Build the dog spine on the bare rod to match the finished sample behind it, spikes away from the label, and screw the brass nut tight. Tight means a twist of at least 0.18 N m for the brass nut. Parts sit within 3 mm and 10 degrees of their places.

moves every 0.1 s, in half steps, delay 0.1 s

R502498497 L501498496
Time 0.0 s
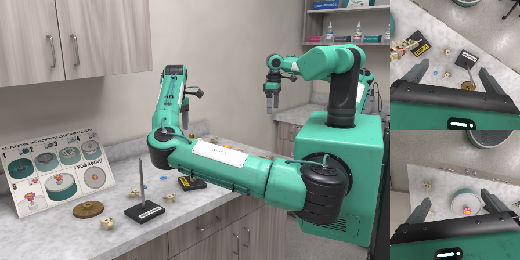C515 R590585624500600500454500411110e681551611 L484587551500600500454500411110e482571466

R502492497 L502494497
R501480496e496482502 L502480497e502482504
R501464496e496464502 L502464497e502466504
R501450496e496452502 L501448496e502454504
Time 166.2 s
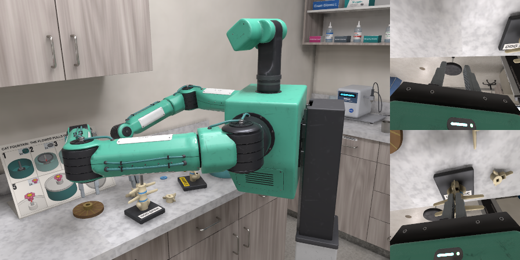C515 R442640550522595478572500570004e497566623 L409630512520589459590500543038e432571448

R503502500
hold
R503498500
hold
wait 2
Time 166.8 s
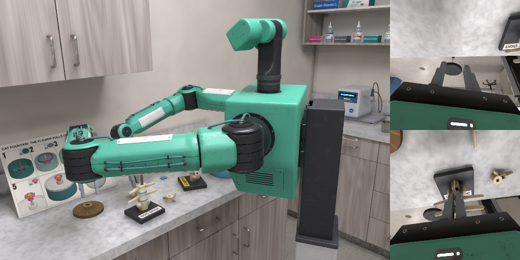C515 R442640550522595478572500570004e497566623 L409630512520589459590500543038e432572448

hold
R503498500500500500518
hold
hold
hold
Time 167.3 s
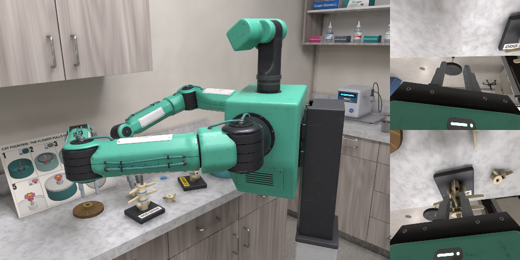C515 R442640550522595478572500570022e497566623 L409630512520589459590500543038e432571448

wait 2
R494494508
R485490516
R477488527499506502500
R471488535497512500506
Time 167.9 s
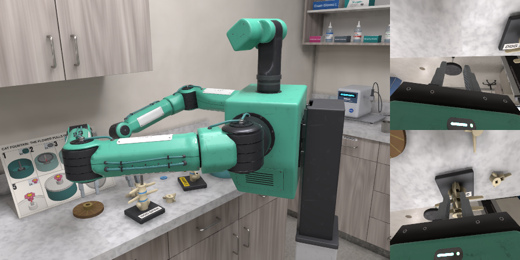C515 R439639553521595477573500569022e497566624 L409630512520589459590500543038e432571448

R472492544497524498500
R479496547497532498507e511502518
R485498549497536498500
R489496552496536499504
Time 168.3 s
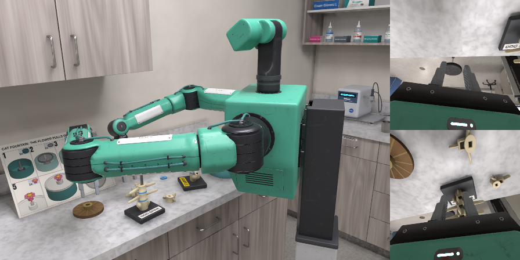C515 R433638562517594471585500552034e500567628 L409630512520589459590500543038e432572448

R493496552494536498500
R493496555494538498500
R496498555494538498500e530504533
R500498553494536498500
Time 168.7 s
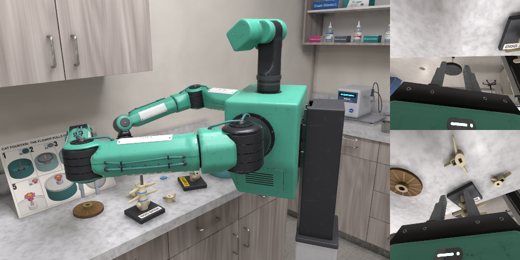C515 R432638574510592463596501527038e507568636 L409630512520589459590500543038e432571448

R507496550496536499500
R513496550496536499500
R515496549494536501500
R521502548494536501500e547500538
